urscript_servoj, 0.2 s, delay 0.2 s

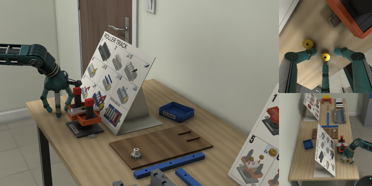R joints 56 -7 96 30 -62 128, 291 -222 19, -1 0 -100, -98 19 1, 53, tips 0 -35 152, 30 17 152, -30 17 152. Torso joints 840. Base. Camera -606 -1254 646, 75 54 -38, 59 -81 1
servoj([0.9694, -0.1260, 1.6757, 0.5306, -1.0788, 2.2264])
rq_move(163)
set_thumb([0.000, -0.035, 0.152])
set_index([0.030, 0.017, 0.152])
set_middle([-0.030, 0.017, 0.152])
set_torso([0.840])
set_base([0.000, 0.000, 0.0000])

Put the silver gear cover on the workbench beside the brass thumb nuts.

servoj([1.0319, -0.1705, 1.9156, 0.5685, -1.1997, 2.2726])
set_middle([-0.031, 0.018, 0.153])
set_base([0.000, 0.000, -0.0001])
